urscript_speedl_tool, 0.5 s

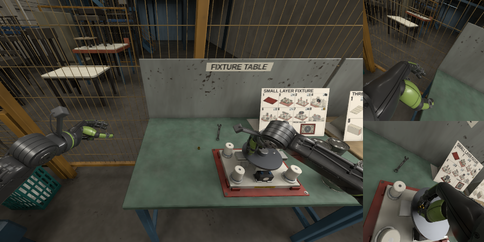R 300 444 380, 0 100 1, 40 -1 92, 3, tips 15 38 124, 24 55 125, 6 58 125, -10 41 57, -22 41 51. L -304 351 408, 61 57 55, 67 -1 -74, 63, tips 15 -8 124, 24 -86 126, 6 -86 125, -10 -40 66, -21 -39 59. Base. Camera 583, 0 60 80, 100 0 0

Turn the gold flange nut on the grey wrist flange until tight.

speedl(in_tool([0.000, 0.000, 0.000, 0.01, -0.01, 0.59]), a=5) # right
rq_move(244) # right
set_thumb([-0.005, -0.043, 0.016]) # right
set_index([0.005, 0.021, 0.007]) # right
set_middle([0.001, 0.023, 0.010]) # right
set_ring([0.001, 0.000, 0.000]) # right
set_little([0.000, 0.000, 0.000]) # right
speedl(in_tool([0.000, 0.001, 0.000, 0.00, 0.00, 0.00]), a=5) # left
rq_move(86) # left
set_thumb([0.000, 0.000, 0.000]) # left
set_index([0.000, 0.000, 0.000]) # left
set_middle([0.000, 0.000, 0.000]) # left
set_ring([0.000, 0.000, 0.000]) # left
set_little([0.000, 0.000, 0.000]) # left
set_base([0.000, 0.000, 0.000])
